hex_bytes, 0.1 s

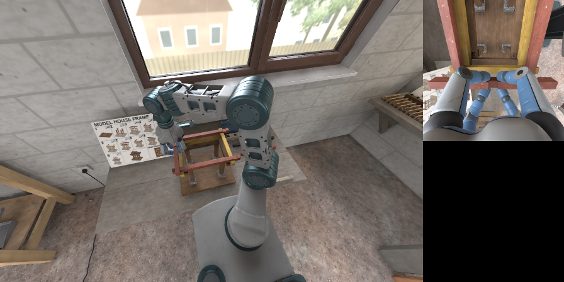R -169 535 379, 0 100 0, -51 0 -86, 26, tips 0 -22 156, 22 0 157, 0 23 157, -22 0 157. Base. Head -14 52. Camera 826, 0 78 62, 100 0 0

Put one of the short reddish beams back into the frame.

7F480D816800800800EE4800800800800800800800800800800800800800800800800800
